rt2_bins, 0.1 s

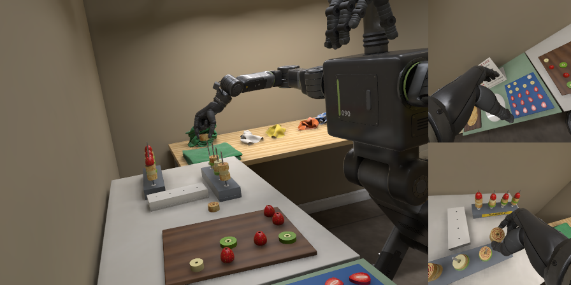R 364 -500 195, 27 27 -93, 71 -71 0, 19, tips 15 24 124, 15 69 125, 7 45 62, -10 42 56, -22 42 51. L 360 327 484, 0 0 -100, -100 1 0, 96, tips 15 12 123, 21 -106 124, 4 -106 125, -13 -107 122, -28 -104 102. Base. Camera 785 761 480, -33 -91 -23, -92 37 -13

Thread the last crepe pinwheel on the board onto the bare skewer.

0 123 120 128 128 128 128 246 128 128 128 128 128 128 128 128 128 128 128 128 128 128 128 128 128 128 128 128 128 0 128 128 128 128 128 128 128 128 128 128 128 128 128 128 128 128 128 128
